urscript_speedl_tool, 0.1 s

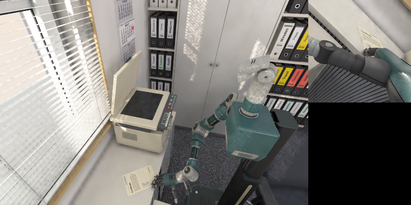R 69 1091 506, -23 97 1, -97 -23 4, 96, tips 123 4 34, 23 125 114, 2 131 118, -16 123 116, -35 118 91. Camera 1076, 0 61 79, 100 0 0

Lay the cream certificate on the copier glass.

speedl(in_tool([-0.003, -0.021, -0.029, 0.00, 0.00, 0.00]), a=5)
rq_move(0)
set_thumb([0.000, 0.000, 0.000])
set_index([0.000, 0.000, 0.000])
set_middle([0.006, 0.019, -0.007])
set_ring([0.015, 0.000, -0.009])
set_little([0.000, 0.000, 0.000])
